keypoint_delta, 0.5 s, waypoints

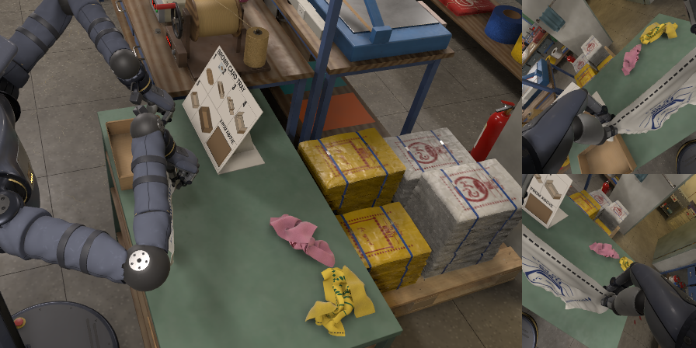R -104 1011 930, -14 99 -9, 89 16 43, 0, tips 16 44 125, 26 52 126, 6 49 126, -10 43 56, -22 42 51. L -181 1010 1131, -16 99 -2, -95 -16 -27, 0, tips 14 -39 125, 25 -48 125, 6 -48 126, -10 -43 56, -22 -42 51. Base. Camera 2270, 8 72 69, 99 -11 0

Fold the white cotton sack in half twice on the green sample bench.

R419482468470490487469496487t502524489i495487495m499487492r500499500l501499501 L417483469471490489469495488t504473489i496510496m498513493r500500500l501501500
